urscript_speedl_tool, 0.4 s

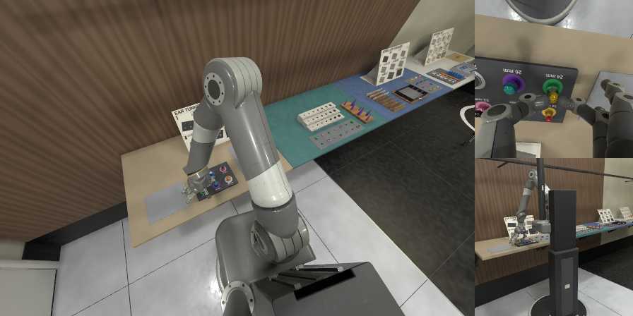R -199 823 371, -12 98 15, -85 -2 -53, 9, tips 0 -18 158, 30 95 176, 0 14 160, -30 95 177. Base. Camera 871, 0 82 57, 100 0 0

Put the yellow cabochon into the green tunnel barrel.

speedl(in_tool([0.006, -0.004, 0.014, 0.00, 0.00, 0.00]), a=5)
rq_move(255)
set_thumb([0.000, 0.000, 0.000])
set_index([0.000, 0.000, 0.000])
set_middle([0.000, 0.000, 0.000])
set_ring([0.000, 0.000, 0.000])
set_base([0.000, 0.000, 0.000])
